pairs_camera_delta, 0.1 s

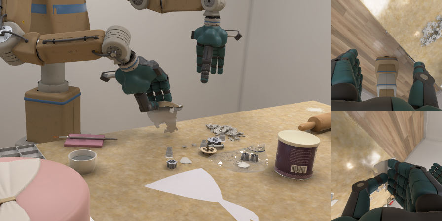R -38 -27 1257, 36 59 72, 14 -80 58, 0, tips 0 -9 177, 43 13 182, 14 13 182, -14 13 182, -43 13 182. L 163 -150 1527, -6 95 30, -21 28 -94, 156, tips 0 97 180, 43 -93 183, 14 -93 183, -14 -93 183, -43 -93 183. Camera 456, 6 -95 -30

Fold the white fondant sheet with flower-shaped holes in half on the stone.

R: position x=+14 y=-2 z=-2 rotation rx=+11.6 ry=+12.9 rz=+1.0 thumb thumb_x=+0 thumb_y=+2 thumb_z=-1 index index_x=+0 index_y=-1 index_z=+0 middle middle_x=+0 middle_y=-2 middle_z=-1 ring ring_x=+0 ring_y=-2 ring_z=-1 little little_x=+0 little_y=-2 little_z=-1 | L: position x=+0 y=+0 z=+0
